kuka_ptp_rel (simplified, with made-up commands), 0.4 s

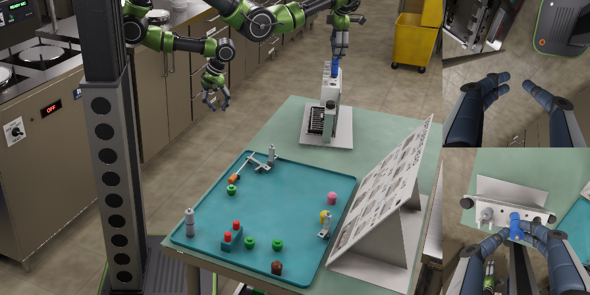R joints -24 46 61 33 -94 115, 653 88 1179, -1 -9 -100, 9 -99 8, 14, tips 0 -17 145, 12 12 146, -12 15 146. L joints 2 -27 109 0 -110 0, 249 228 910, 19 1 -98, -98 -4 -19, 20, tips 0 19 145, 12 -18 147, -12 -18 147. Torso joints 841. Base. Camera 260 -1524 1772, 0 86 -51, 100 0 0

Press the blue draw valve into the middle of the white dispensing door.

R: PTP_REL {A1 0.04, A2 -0.07, A3 -1.77, A4 -0.03, A5 1.48, A6 -1.02}
R: GRIP(0.0)
L: PTP_REL {A1 0.01, A2 0.14, A3 -0.11, A4 0.00, A5 -0.08, A6 -0.02}
L: GRIP(20.8)
